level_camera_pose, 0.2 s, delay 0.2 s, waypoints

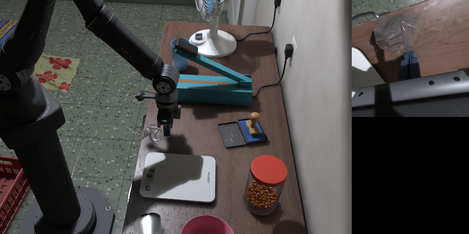R -25 921 874, 0 100 0, 10 0 100, 1. Camera 1759, 0 70 72, 100 0 0
R494730468500600500510500600001

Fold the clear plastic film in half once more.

R494730467500600500523500597003
